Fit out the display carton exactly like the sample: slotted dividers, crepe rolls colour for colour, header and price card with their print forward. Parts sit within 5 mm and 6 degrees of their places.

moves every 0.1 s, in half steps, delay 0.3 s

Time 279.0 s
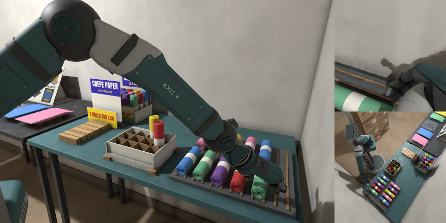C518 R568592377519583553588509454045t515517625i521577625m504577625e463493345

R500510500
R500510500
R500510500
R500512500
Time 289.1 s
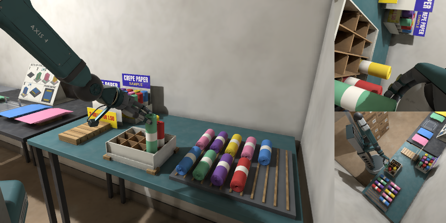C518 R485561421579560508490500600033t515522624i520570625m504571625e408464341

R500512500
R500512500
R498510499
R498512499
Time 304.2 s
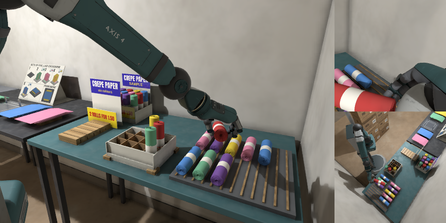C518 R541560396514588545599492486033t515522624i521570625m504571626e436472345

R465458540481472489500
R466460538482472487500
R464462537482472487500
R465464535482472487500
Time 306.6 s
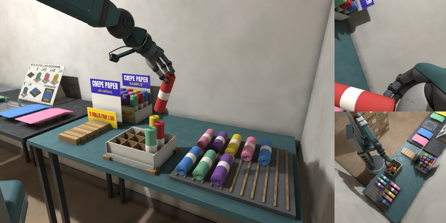C518 R501527433553585503525482595033t515522624i521570625m504571626e410464342

R447500543489470482500
R442502547489470482500
R439506553491470483500
R443508550492474486500
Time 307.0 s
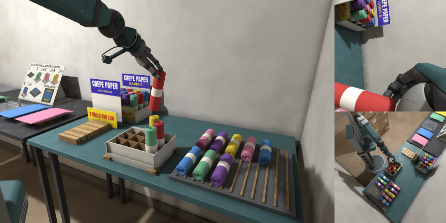C518 R492526441563577507503489599033t515522624i521570625m504571626e408464342

R451508545494478487500
R460514537494482490500
R470524529497486494500
R483536518498492496500
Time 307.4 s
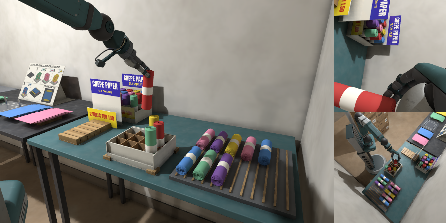C518 R481526452570570515482497598033t515522624i521570625m504571626e407464343

R491546508
R495560504
R497572501
R499572502t502518496i499489498m501492497
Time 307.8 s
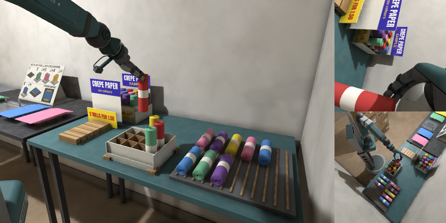C518 R476532457572567519474501596033t515522624i521570625m504571626e408464346

R500566500
R498550499
R498532499
R498516499
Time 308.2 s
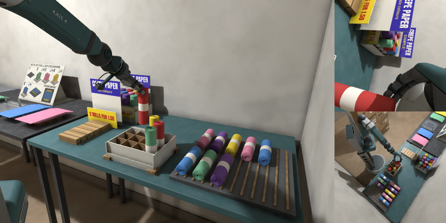C518 R476546457571567519473501596033t516522624i521570625m505571625e411466351

hold
hold
hold
R498500499
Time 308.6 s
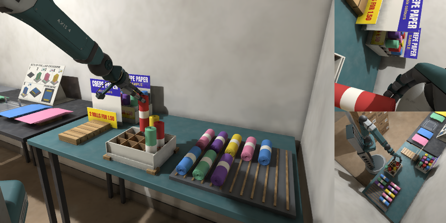C518 R476553457571567519473501596033t516522624i521570625m505570625e412467355

R495504497
R493506496501498498500
R493508496
R497512498
R498514499
R498512499
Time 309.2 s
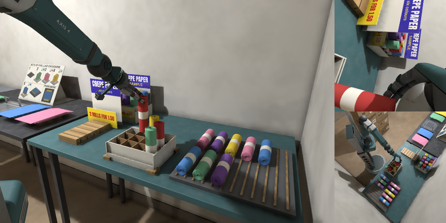C518 R475553456571567520473500596033t516522624i521570625m505570625e412467354

R498510499
R500512500
R500512500
R500512500
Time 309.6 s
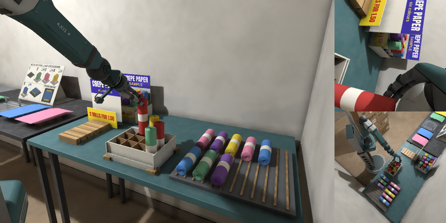C518 R474556456572567520473500596033t516522624i521570625m505570625e412467355

R500512500t500517496i499490498m500493498
R500512500
R500512500
R501512498
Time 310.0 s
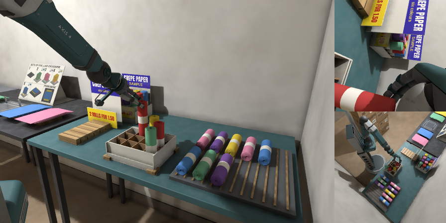C518 R474558456572567520473500596033t516522624i521570625m505570625e413468356

R500512500
R500512500t501516496i500491497
R500512500
R500512500
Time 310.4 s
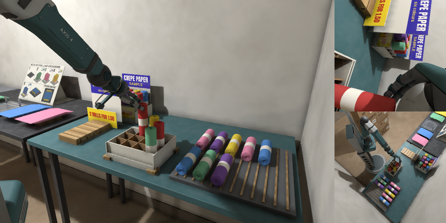C518 R474561456572567520473500596033t516522624i521570626m505571625e414468358

R500512500t501518496i499490498
R500512500
R500510500
R500512500
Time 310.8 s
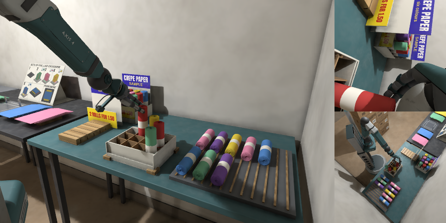C518 R474564456572567520473500596033t516522624i521570625m505570625e415469359

R499512502i500489497
R499512502
R500510500
R500510500
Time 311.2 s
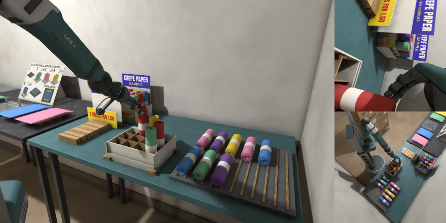C518 R474566456572567520473500596033t516522624i520570625m505571625e415470360

R500512500
R500512500
R500512500
hold
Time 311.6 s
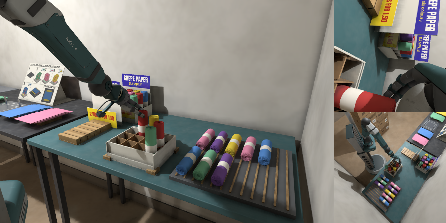C518 R474568456572567520473500596033t516522624i521569625m505570625e416470362

hold
hold
hold
R500504500
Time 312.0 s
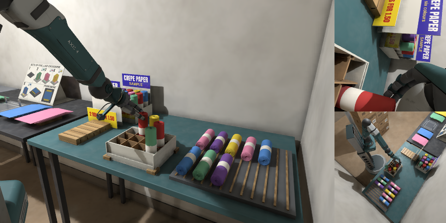C518 R474571456572567520473500596033t516522624i521569625m505570625e417471363

R500506500
R500506500
R499504497
R499504497
R500504500
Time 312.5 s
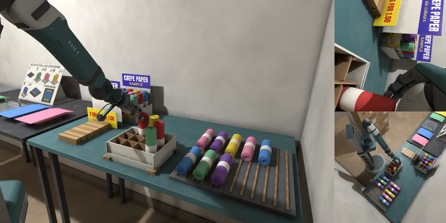C518 R474571456572567520473500596033t516522624i521569625m505570625e417471364

hold
hold
R500500500
hold
hold
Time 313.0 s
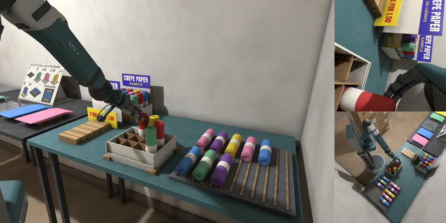C518 R474572456572567520473500596033t515522624i521569625m505570625e417471364

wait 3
Rt501510498i500495499m500496499
Rt501500500i500499500m500499500
Rt500498500i500502500m500502500
Rt500496500i500504500m500504500
Rt500496500i500506500m500506500
Ri500505500
Rt500499500
hold
R500496500
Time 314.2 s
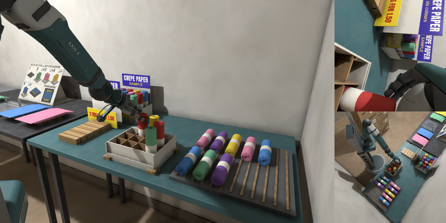C518 R474572456572567520473500596043t515517624i521574625m505575626e417471364

R500488500m499500500
R500478500
R501470498
R501464498
R499462497
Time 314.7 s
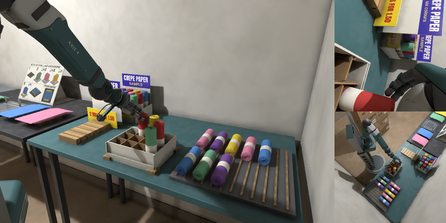C518 R474571456572567520473500596045t515517624i521576625m505577626e417471363

R498468499
hold
hold
hold
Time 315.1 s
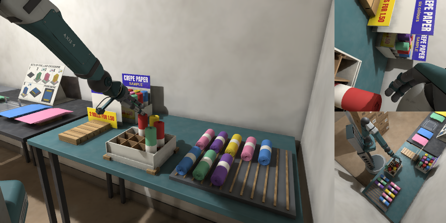C518 R474564456572567520473500596045t515517624i521576625m504577626e415469359

hold
R507498495501506505500
R513498489506512510500
R522496483508518514500
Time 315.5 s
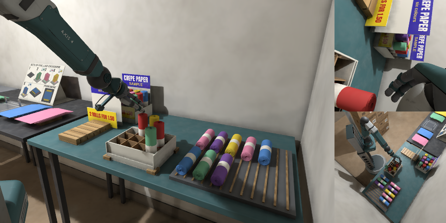C518 R474562456572567520473500596045t515517624i521576625m504577626e414468358

R526494478510522519500
R530494476511524520500
R529494473511524520500
R529496473513526521500
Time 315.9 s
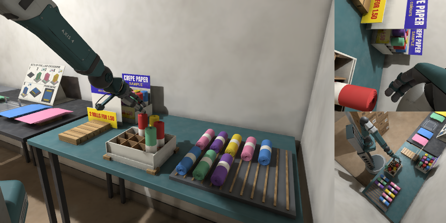C518 R477562454568571517480495598045t515517624i521576625m504577626e415468357

R531496474513526521500
R531496474511526520500
R532494472512524519500
R531494470514526520500
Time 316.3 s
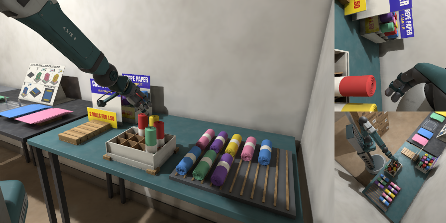C518 R482561448559580512499485599045t515517624i521576625m504577626e415468355

R531496470514526520500
R533496471515526518500
R533496471513526517500i500501500
R532496472513526517500
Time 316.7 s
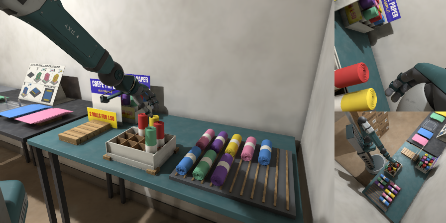C518 R488560443549587510520477595045t515517624i521576625m504577626e416467353

R530498471515526518500
R531500470515526518500
R532500468515526518500
R534500469516526516500
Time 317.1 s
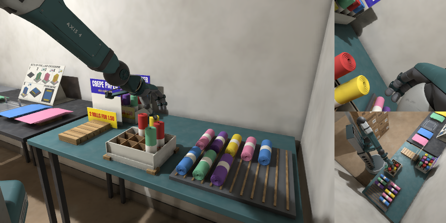C518 R494560437539591512541472587045t515517624i521577625m504577626e417467351

R531502470516526516500
R532502468514526515500
R532502468514526515500
R532504468517526515500
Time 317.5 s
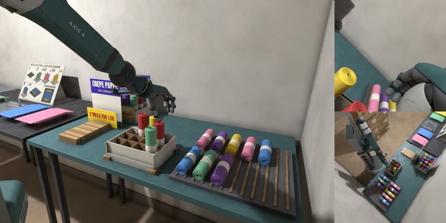C518 R500560431529594516560469574045t515517624i521577625m504577626e419467350

R531506467517526515500
R531508467517526515500
R534508466517526515500
R534508466517526515500
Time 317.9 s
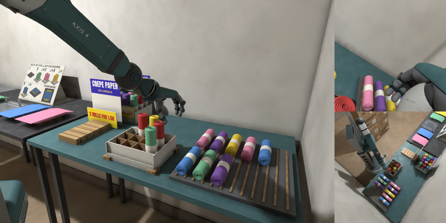C518 R506561425522595522576469557045t515517624i521577625m504577626e421467349

R534510466517526515500
R534512466518526513500
R534512466518526513500
R533512464518526513500
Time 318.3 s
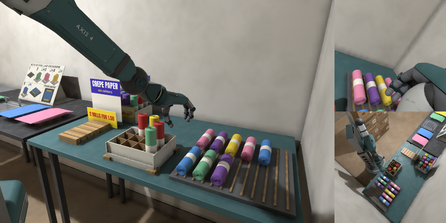C518 R512562419516594531588472538045t515517624i521577625m504577626e423468348

R533514464518526513500
R531516463518526513500
R531516463519526511500
R534518462519526511500
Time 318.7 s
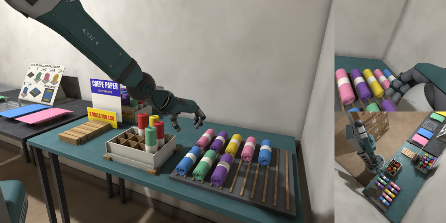C518 R519564413514590540596478517045t515517624i521577625m504577626e427469348

R536518463519526511500
R536518463519526511500
R531518463521526512500
R532518461522528510500
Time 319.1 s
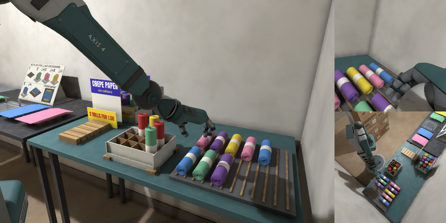C518 R525568406515585550599486495045t515517624i521577625m504577626e431470347

R534520462520526509500
R537522461520526509500
R534528462520526509500
R528548468517522507500
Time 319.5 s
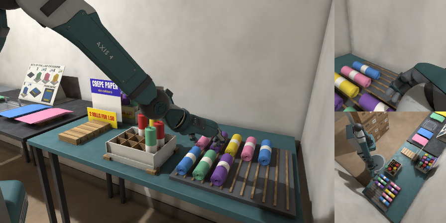C518 R532571399518579559597497475045t515517624i521577625m504577626e436472347

R522566474513518505500
R514564485508510502500
R505548491503504502500
R500524496
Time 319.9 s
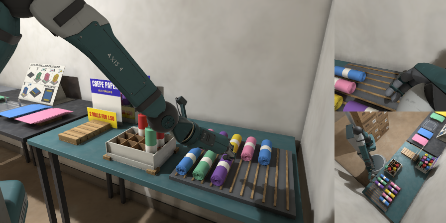C518 R539578392524571566591507458045t515517624i521577625m504577626e443476347

R499508497500500500500
R501500498
hold
hold
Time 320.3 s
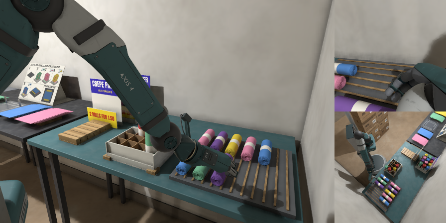C518 R541588390526569567588511454045t515517624i521577625m504577626e449481348

R501504498
R501510498
R501512498500500500500
R501512498
R501512498
